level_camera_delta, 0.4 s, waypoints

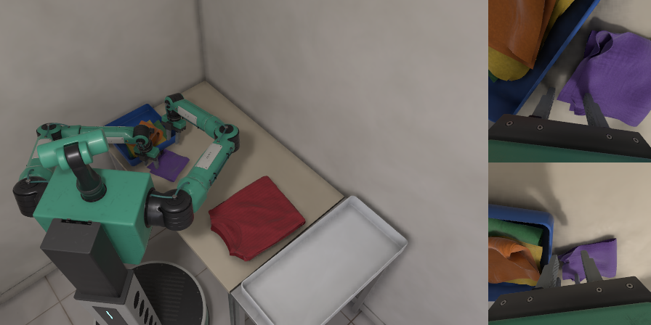R -347 1470 1287, -15 96 -25, 86 0 -51, 40. L -447 1525 1176, 3 100 -2, 93 -3 -37, 50. Base. Camera 1543, 0 79 61, 100 0 0

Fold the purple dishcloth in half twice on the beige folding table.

R500500500500501500499 L500508500500500501500 B500500500
